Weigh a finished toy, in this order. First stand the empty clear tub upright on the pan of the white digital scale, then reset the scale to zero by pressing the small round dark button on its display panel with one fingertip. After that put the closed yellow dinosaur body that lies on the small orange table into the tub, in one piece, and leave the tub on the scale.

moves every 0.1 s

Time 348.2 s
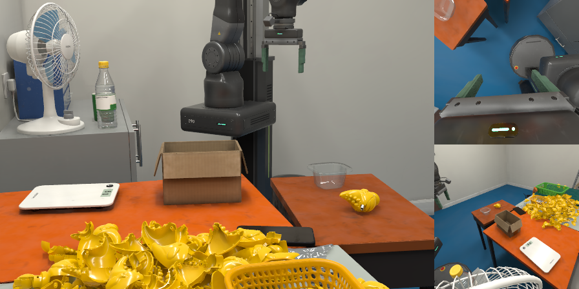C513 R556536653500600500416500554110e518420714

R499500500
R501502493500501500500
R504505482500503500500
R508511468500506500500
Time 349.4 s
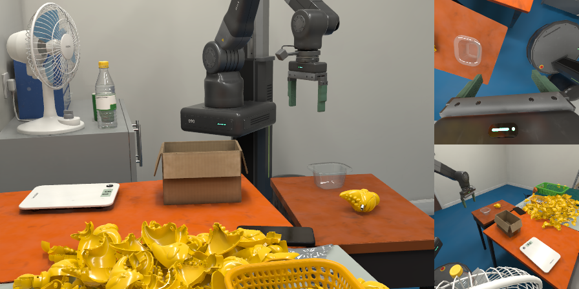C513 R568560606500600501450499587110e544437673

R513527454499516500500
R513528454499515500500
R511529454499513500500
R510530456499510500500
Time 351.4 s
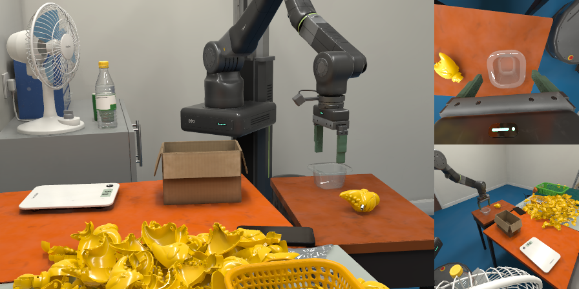C513 R576585574500600500474500597110e556468643

R501516502500503500500
R501520501
R500519500
R500517500
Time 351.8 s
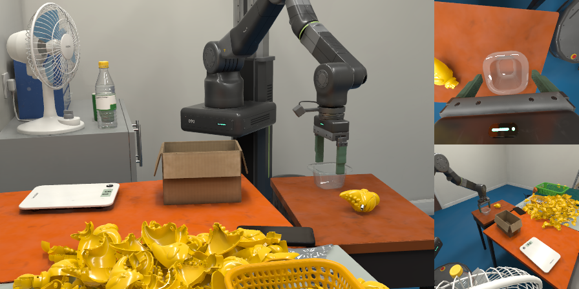C513 R577593574500600500477500597110e557473641

R500514500
R500508500
hold
hold
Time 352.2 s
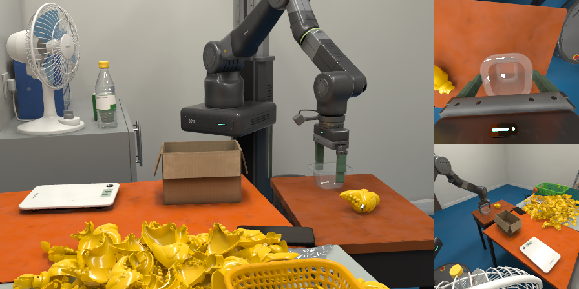C513 R577597573500600500477500597110e558476639

R499498501500500500486
hold
hold
hold
R500498501
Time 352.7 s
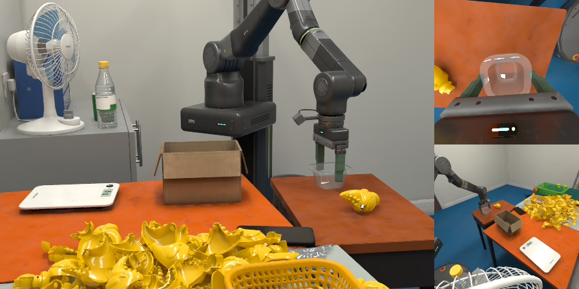C513 R577597573500600500477500597100e558475639

R500489501
R499478501
R497468501
R496463501
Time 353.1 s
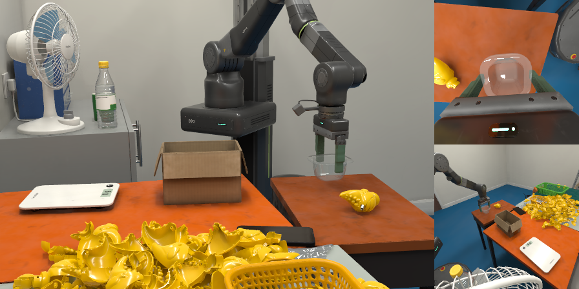C513 R576589573500600500477500597100e556470642

R495469501
R496479501
R498490501
R499496501
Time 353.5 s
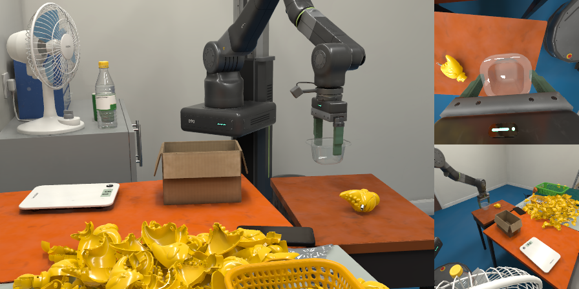C513 R575580573500600500477500597100e554465644

hold
hold
R490490500
R479481499
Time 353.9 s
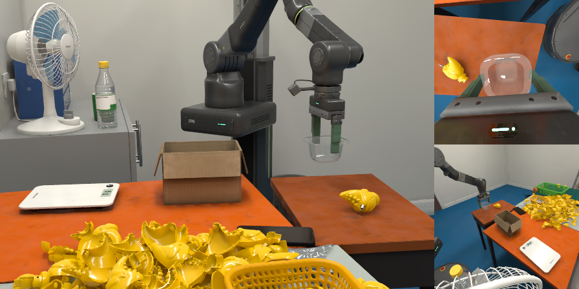C513 R572577573500600500477500597100e553464645

R467474498
R459472498500501500500
R453472497500502500500
R451474497500502500500
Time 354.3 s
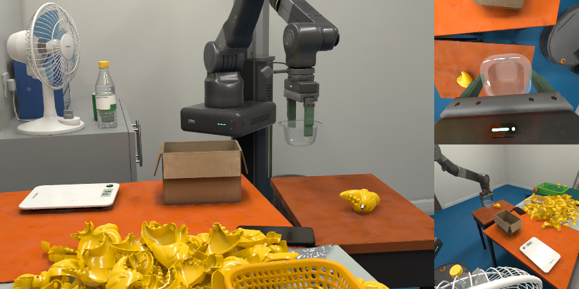C513 R554566572500600500479500598100e542456647

R449478498500502501500
R448481498500503501500
R447484497500503500500
R447486496500503500500
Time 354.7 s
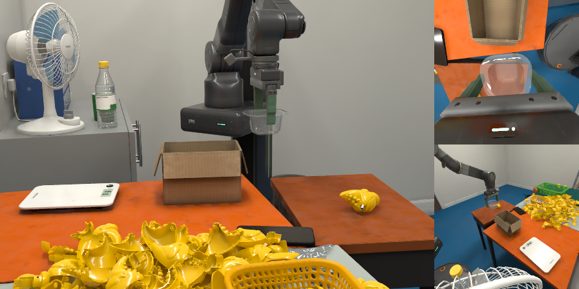C513 R531558570500600500482500598100e530450648

R446489495
R445491494500503501500
R444493496500503500500
R443494497500503500500
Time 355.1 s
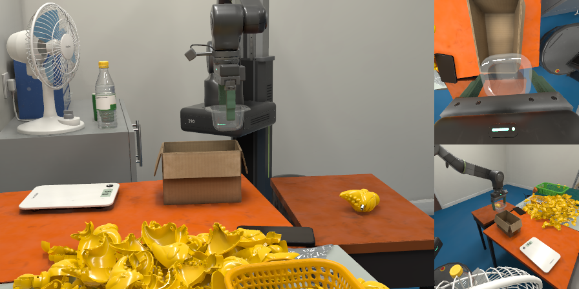C513 R507555568500600500486500599100e518449647

R443496496500503500500
R443498496500503501500
R445500497499503501500
R446501497499504500500
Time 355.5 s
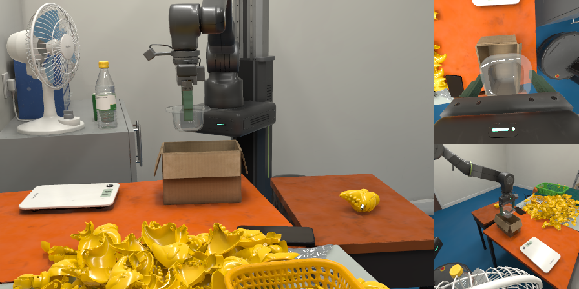C513 R482555566500600500491500600100e506452645

R446502496500503500500
R445505496500503500500
R445507496500503501500
R444509497500503501500
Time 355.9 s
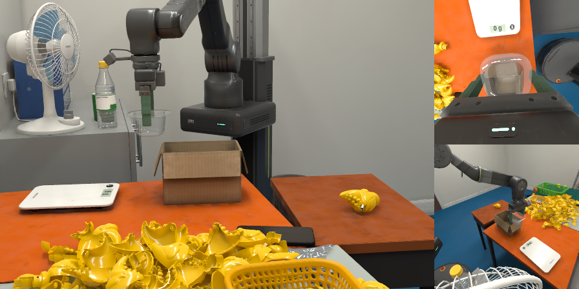C513 R458558564500600501496499600100e494458640

R445510497
R446511498499502500500
R448515497499503500500
R449519496
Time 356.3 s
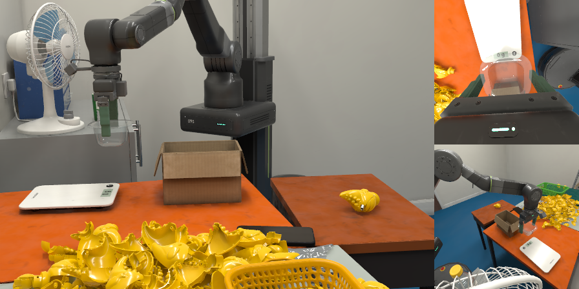C513 R435564562500600500499500600100e481468636

R451523496500501501500
R453526496500501501500
R458531496
R463533497
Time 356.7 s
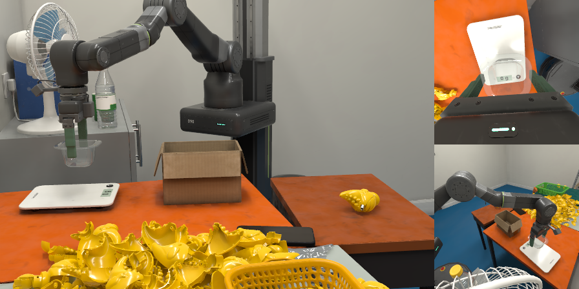C513 R415577560500600501500499600100e469486631

R474528498
R484520499
R493510500
hold
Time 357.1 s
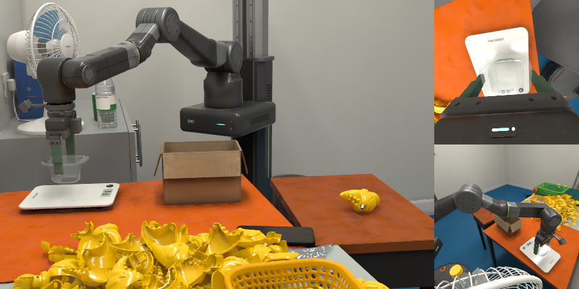C513 R409585559500600500500500600100e464498629

hold
hold
hold
R500506501
R500513501
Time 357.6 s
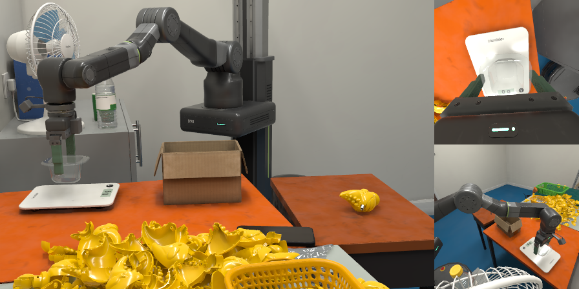C513 R409586559500600500500500600100e464499629

R501515501
R501512502
R501510502
R500507501500500500514
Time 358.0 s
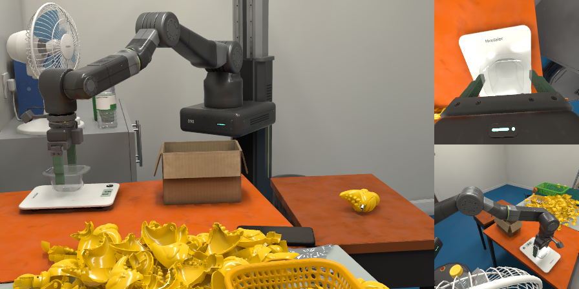C513 R409592560500600500500500600100e463502628

R500503501
R501501501
hold
hold
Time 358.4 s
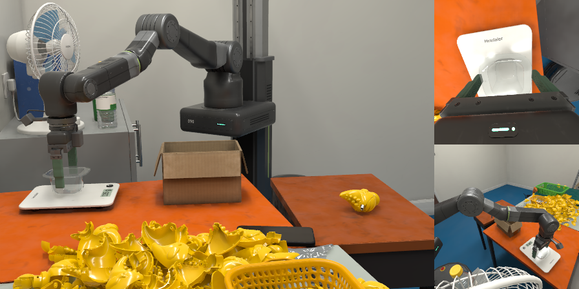C513 R409593559500600500500500600110e463502628

hold
R500487501
R501475502
R505469506
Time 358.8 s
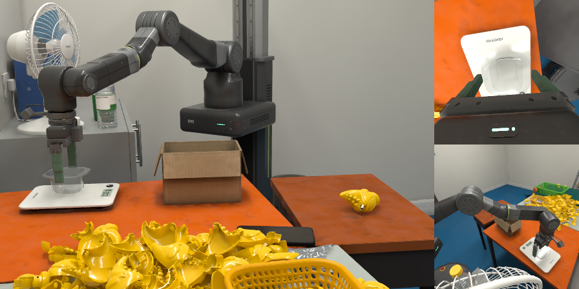C513 R409590559500600500500500600110e463499629

R512471510500500500460
R523479518500500500460
R533490526500500500460
R539498529
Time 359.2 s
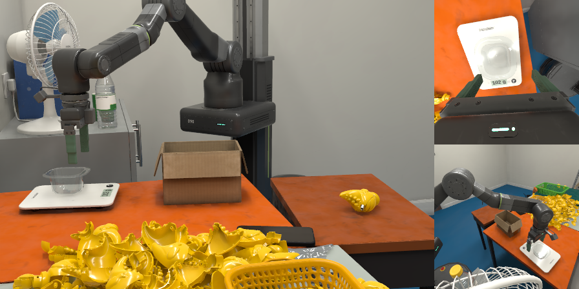C513 R418580567499600500500500600110e469480634

R539504528
R531516524500500499460
R522527518500500499479
R512536510
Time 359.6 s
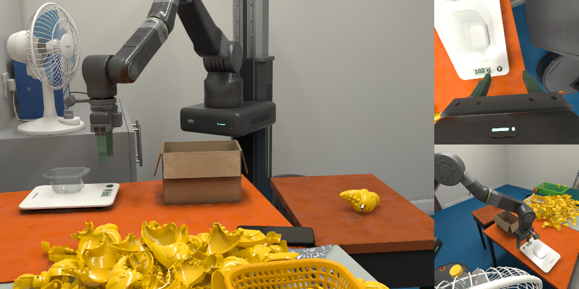C513 R432586577500600500500500600060e475471637

R505537504
R501529502
R500518502
R500511501
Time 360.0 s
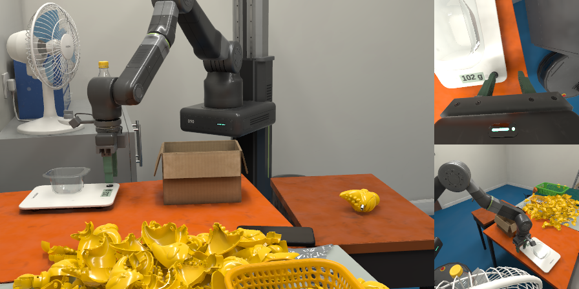C513 R433599578500600500500500600050e474478633

R500509501
hold
R500503501
hold
hold
